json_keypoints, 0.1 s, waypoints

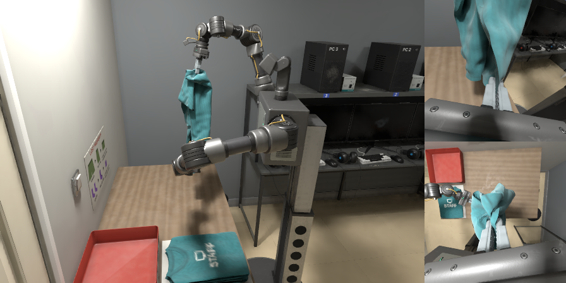R 474 -192 781, 19 9 -98, 38 -92 -1, 7. L 460 -18 299, -28 -86 -42, -95 30 1, 3. Base. Camera 332 1342 1025, 3 -92 -39, -100 -4 2
{"right": {"points": [451.5, -202.4, 898.9, 468.6, -179.8, 781.6, 478.8, -204.3, 781.3]}, "left": {"points": [493.5, 85.8, 349.3, 449.4, -14.4, 299.0, 471.0, -21.2, 298.7]}, "base": [0.0, 0.0, 0.000]}

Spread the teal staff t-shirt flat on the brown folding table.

{"right": {"points": [451.5, -235.9, 877.8, 468.4, -212.6, 760.6, 478.6, -234.8, 760.2]}, "left": {"points": [486.6, 127.9, 404.5, 454.0, 34.8, 335.4, 473.4, 30.1, 335.4]}}
